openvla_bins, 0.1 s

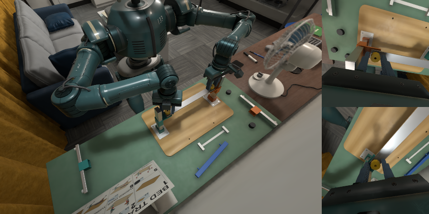R 29 17 635, 5 54 84, 99 5 -9, 34. L 247 -103 702, 3 55 84, -85 45 -27, 34. Base. Camera 697, -4 -55 -83

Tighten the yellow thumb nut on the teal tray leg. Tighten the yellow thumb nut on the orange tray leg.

128 128 128 127 105 94 79 128 128 128 127 105 94 78 128 128 128
